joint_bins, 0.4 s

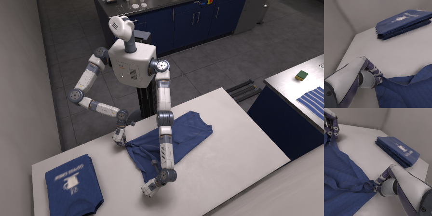R joints 73 10 -104 101 26 -81 124, 515 80 31, 13 26 -96, 97 -25 6, 0, tips 14 36 126, 20 51 126, 3 51 127, -13 46 122, -28 49 109. L joints 67 18 18 12 34 -72 -61, 726 327 32, -10 -27 -96, -84 54 -6, 0, tips 16 -40 125, 22 -51 126, 4 -48 126, -12 -47 122, -28 -49 110. Torso joints 691. Base. Camera 921 495 1183, -56 -18 -81, -31 95 0

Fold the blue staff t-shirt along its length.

128 129 128 127 128 130 127 0 128 128 128 128 128 128 128 128 128 128 128 128 128 128 128 136 129 127 112 127 135 124 0 128 128 128 128 128 128 128 128 128 128 128 128 128 128 128 128 126 130 128
